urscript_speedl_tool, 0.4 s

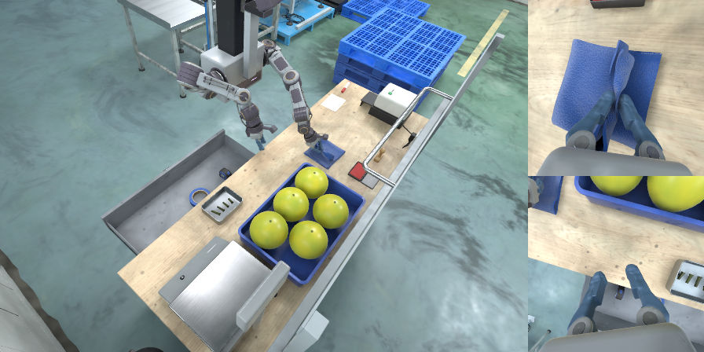R 62 952 925, 34 94 -6, -15 0 -99, 28. L 377 1121 1069, 61 79 -10, -60 37 -71, 4. Base. Camera 2069, 6 79 62, 100 -7 0

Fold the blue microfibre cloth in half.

speedl(in_tool([0.028, -0.027, 0.026, 0.05, 0.06, 0.18]), a=5) # right
rq_move(142) # right
speedl(in_tool([0.006, 0.050, -0.003, -0.01, 0.03, 0.01]), a=5) # left
rq_move(255) # left
set_base([0.000, 0.000, 0.000])
